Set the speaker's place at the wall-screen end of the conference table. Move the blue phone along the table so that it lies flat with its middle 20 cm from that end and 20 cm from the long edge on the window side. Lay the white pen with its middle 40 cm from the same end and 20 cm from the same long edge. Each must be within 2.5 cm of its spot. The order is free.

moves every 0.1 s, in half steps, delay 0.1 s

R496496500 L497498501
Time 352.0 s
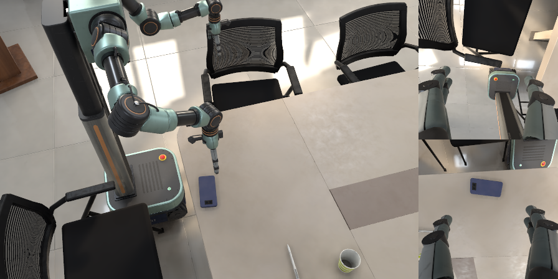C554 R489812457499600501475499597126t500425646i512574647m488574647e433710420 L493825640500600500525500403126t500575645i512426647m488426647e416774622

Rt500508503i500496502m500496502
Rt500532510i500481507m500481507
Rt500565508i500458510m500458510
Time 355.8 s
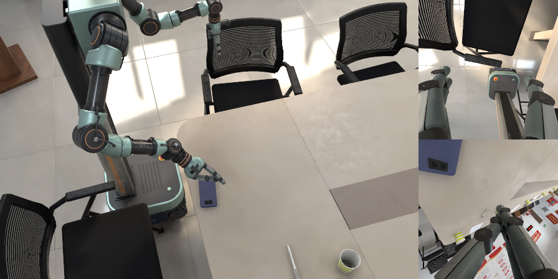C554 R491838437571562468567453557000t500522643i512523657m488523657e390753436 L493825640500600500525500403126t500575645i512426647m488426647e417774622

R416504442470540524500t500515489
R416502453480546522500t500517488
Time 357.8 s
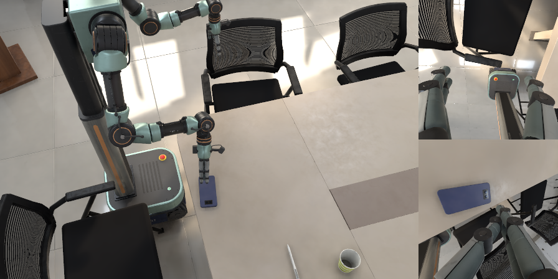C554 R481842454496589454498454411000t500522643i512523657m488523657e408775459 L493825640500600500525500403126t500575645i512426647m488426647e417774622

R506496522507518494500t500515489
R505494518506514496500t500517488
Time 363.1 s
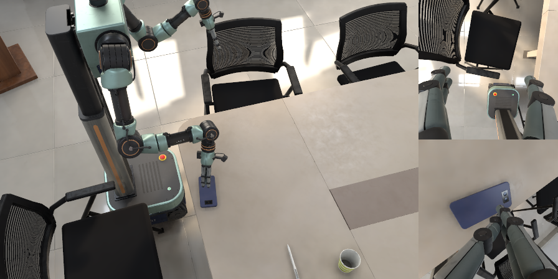C554 R482859458493591459485458410000t500522643i512523657m488523657e410794461 L493814640525597507525500403126t500575645i512426647m488426647e411796620

R500510504
R502522505
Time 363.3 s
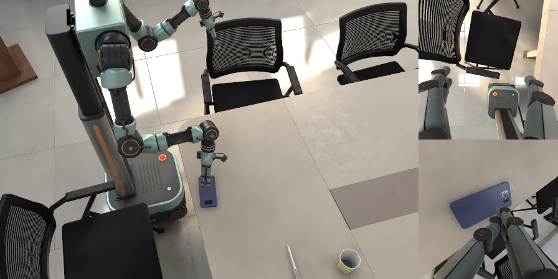C554 R482860458493591459485458410000t500522643i512523657m488523657e411795461 L493815640525597507525500403126t500575645i512426647m488426647e410796620

R503538503t500516488
R503548503t500515489
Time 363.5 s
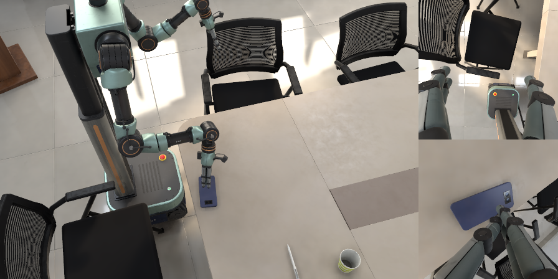C554 R483863459493591459485458410000t500522643i512523657m488523657e411796464 L493815640525597507525500403126t500575645i512426647m488426647e410796620

R503544503
R501534503
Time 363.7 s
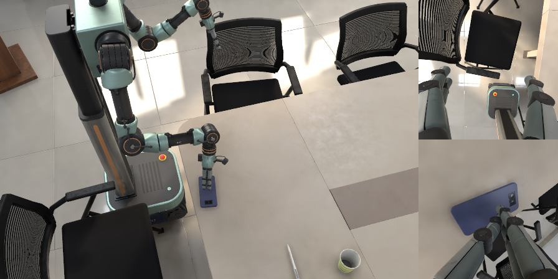C554 R483868459493591459485458410000t500522643i512523657m488523657e412797467 L493815640525597507525500403126t500575645i512426647m488426647e410796620

R498520499
R497510501
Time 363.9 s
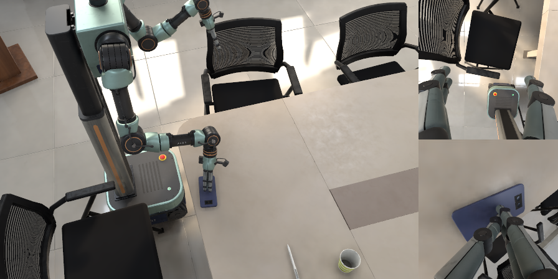C554 R484871459493591459485458410000t500522643i512523657m488523657e412797467 L493815640525597507525500403126t500575645i512426647m488426647e410796620

hold
hold
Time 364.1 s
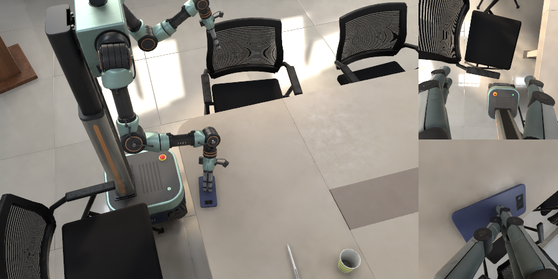C554 R484871459493591458485458411000t500522643i512523657m488523657e412797468 L493815640525597507525500403126t500575645i512426647m488426647e410796620

hold
R499506506503502499500
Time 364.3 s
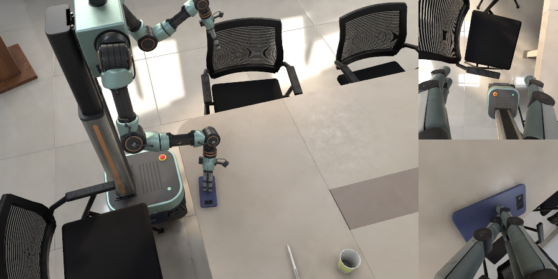C554 R484871459494590458485457411000t500523643i512523657m488523657e412797468 L493815640525597507525500403126t500575645i512426647m488426647e410796620

R502504516503506499500
R506502535503512499500
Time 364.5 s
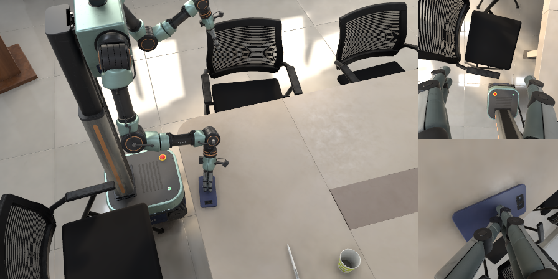C554 R484871461493590458483457411000t500523643i512524658m488524658e413798469 L493815640525597507525500403126t500575645i512426647m488426647e411796620

R510502552502518501500t500515489m500486498
R516502573502526501500
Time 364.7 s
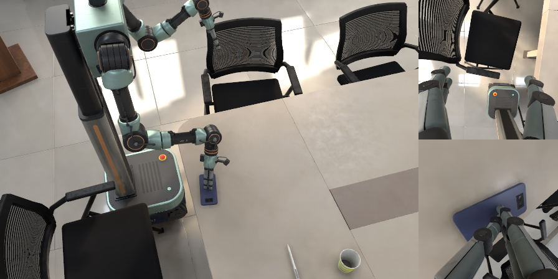C554 R485871465491590458478457412000t500523643i512524658m488524658e415799474 L493815640525597507525500403126t500575645i512426647m488426647e411796620

R523502588503530499500
R525500598503534499500m500486498
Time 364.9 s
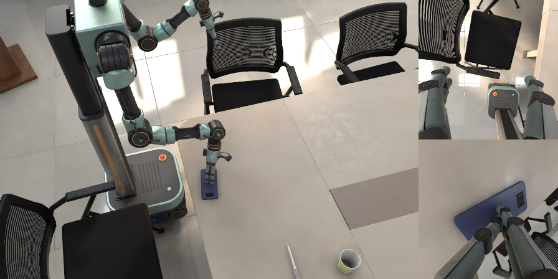C554 R487871471487590459471457414000t500523643i512524658m488524658e417800477 L493815640525597507525500403126t500575645i512426647m488426647e411796620

R528500606503538499500
R532500608503540499500
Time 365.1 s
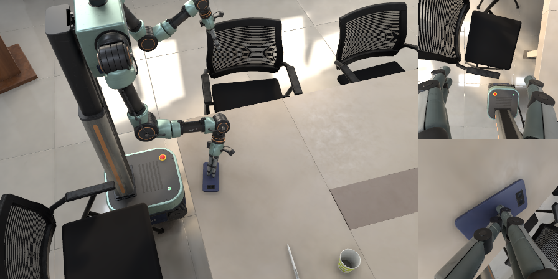C554 R491871484481591462458458420000t500523643i512524658m488524658e426801490 L493815640525597507525500403126t500575645i512426647m488426647e411796620

R532500608502540501500
R531500605502538501500
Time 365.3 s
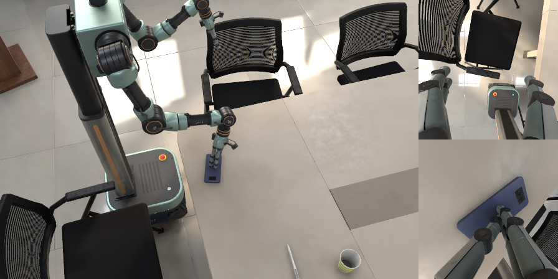C554 R493871492478591464450458425000t500523643i512524658m488524658e429800494 L493815640525597507525500403126t500575645i512426647m488426647e410796620

R528500606503538499500
R525502598501536498500
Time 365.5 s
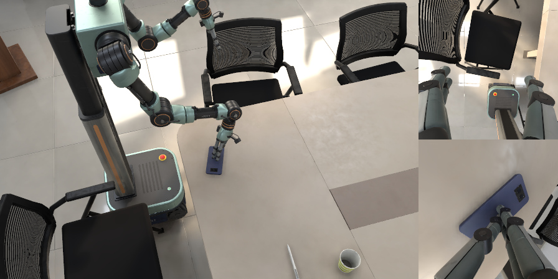C554 R497871505472590468438457434000t500523643i512524658m488524658e440796505 L493815640525597507525500403126t500575645i512426647m488426647e410796620

R523502593501536498500
R519502576503530499500
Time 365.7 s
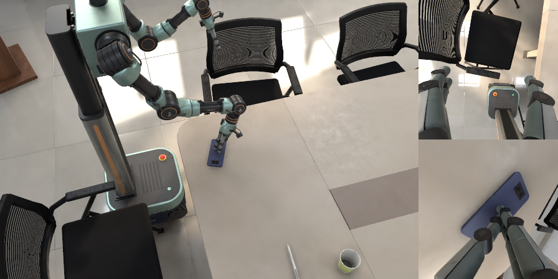C554 R500871513469590471432457440000t500523643i512524658m488524658e443794508 L493815640525597507525500403126t500575645i512426647m488426647e410796620

R516502559503524499500
R509502539503516499500
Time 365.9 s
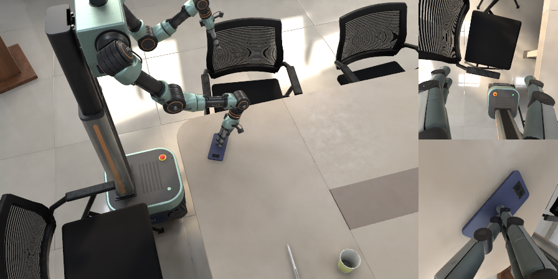C554 R502871521466590475426457449000t500523643i512524658m488524658e452788513 L493815640525597507525500403126t500575645i512426647m488426647e410796620

R504502526503510499500
hold
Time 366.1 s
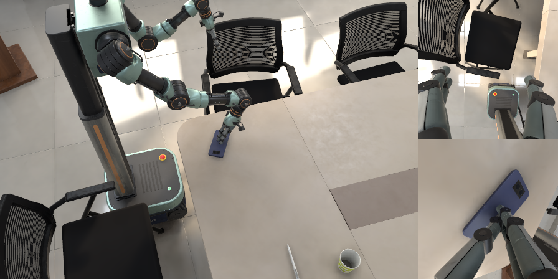C554 R503871524465590476424457451000t500523643i512524658m488524658e453787514 L493815640525597507525500403126t500575645i512426647m488426647e410796620

R498502506
hold
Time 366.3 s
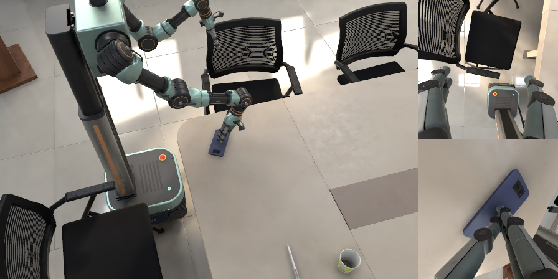C554 R503871525465590476424457451000t500523643i512524658m488524658e454786515 L493815640525597507525500403126t500575645i512426647m488426647e410796620

hold
hold
R496486498
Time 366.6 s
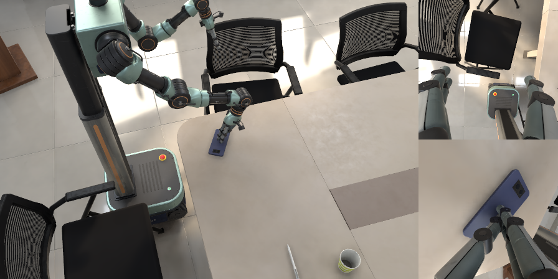C554 R503871525465591477424458451000t500523643i512524658m488524658e454786515 L493815640525597507525500403126t500575645i512426647m488426647e410796620

R494472498
R496466494
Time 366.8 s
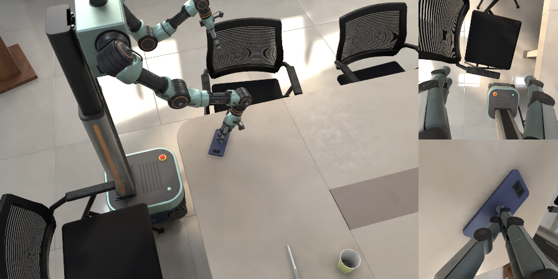C554 R503870525465591477424458451000t500523643i512523657m488523658e452787515 L493815640525597507525500403126t500575645i512426647m488426647e410796620

R498466488500498500500 L496496498
R510462467497492501500t500516488 L496494498
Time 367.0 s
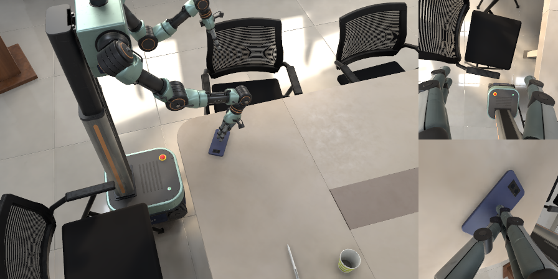C554 R503866525465591477423458451000t500523643i512523657m488523657e450789514 L493815640525597507525500403126t500575645i512426647m488426647e410796620

R518460443495484502500t500515489 L498494499
R527466418494476504500 L500494500
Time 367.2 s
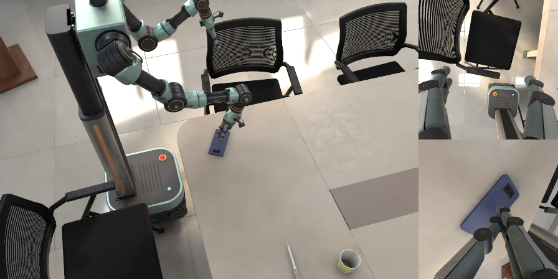C554 R504864522465591476425458450000t500523643i512523657m488523657e450789513 L492814640525597507525500403126t500575645i512426647m488426647e410796620

R530474400493472506500 L500494500
R533482394491470505500t500516488 L499492497
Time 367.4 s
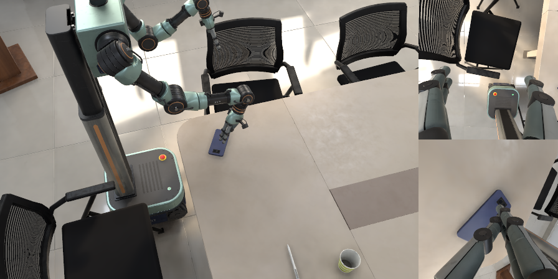C554 R507859511467589469431455443000t500523643i512523657m488523657e452789507 L493814640525597507525500403126t500575645i512426647m488426647e411796620

R534486392491470505500 L499492497
R533486388489470504500t500515489 L498490499
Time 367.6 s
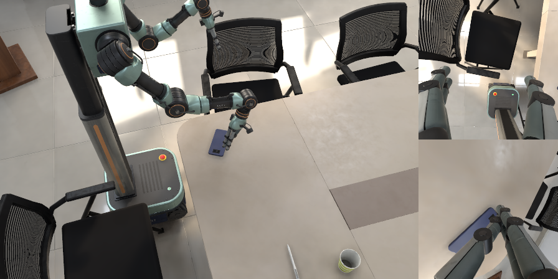C554 R511858500469588463439452437000t500523643i512523657m488523657e453789503 L493813640525597507525500403126t500575645i512426647m488426647e411795620

R533486390490470502500 L497490501
R535488389490470502500 L497490501
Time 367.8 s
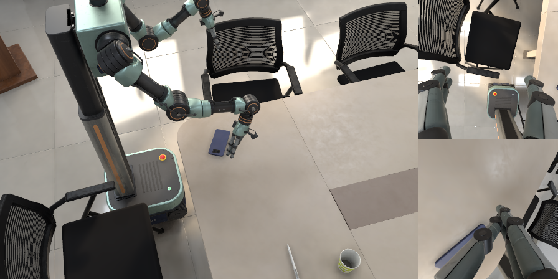C554 R515856488471586457446449433000t500523643i512523657m488523657e455788498 L493812640525597507525500403126t500575645i512426647m488426647e411795620

R533488388490470502500t500516488 L497492501
R533488388491470500500 L498492499
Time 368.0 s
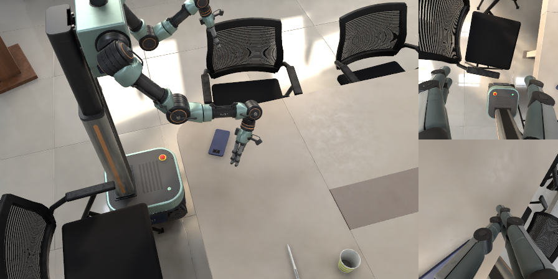C554 R518856476475584452455446429000t500523643i512523657m488523657e456787493 L493812640525597507525500403126t500575645i512426647m488426647e412795620

R533488388491470500500t500515489 L498490499
R533486390489470500500
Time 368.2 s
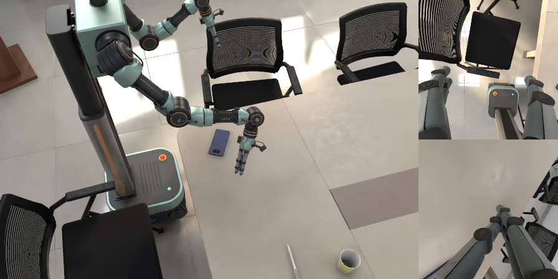C554 R521855467479583448461444427000t500523643i512523657m488523657e456787490 L493811640525597507525500403126t500575645i512426647m488426647e412795620

R533484388489470500500 L497492501
R531486387490470498500t500516488 L497494501
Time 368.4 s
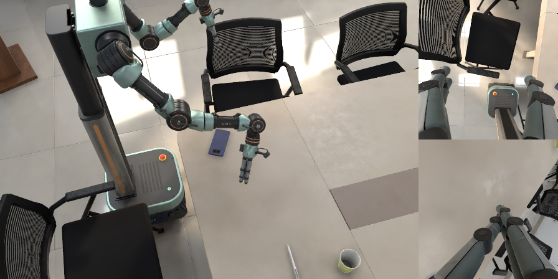C554 R525853456485581443469441425000t500523643i512523657m488523657e457785485 L493810640525597507525500403126t500575645i512426647m488426647e412795620

R533486388490470498500 L497492501
R531488387490470498500t500515489
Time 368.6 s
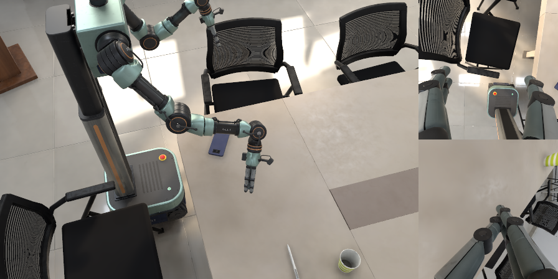C554 R530852440493578438479438424000t500523643i512523657m488523657e457783478 L493810640525597507525500403126t500575645i512426647m488426647e413795621

R530486391490470498500 L497494501
R528486401493474497500
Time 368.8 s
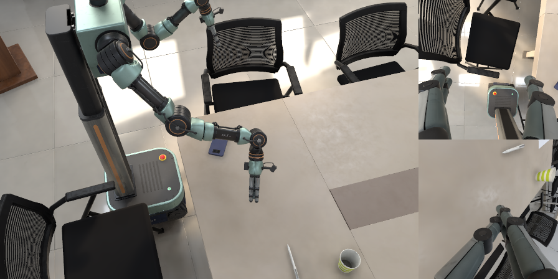C554 R533851428500576435487436425000t500523643i512523657m488523657e458781473 L493809640525597507525500403126t500575645i512426647m488426647e413795621

R525486422493478497500t500516488
R519488447494484498500 L497498501
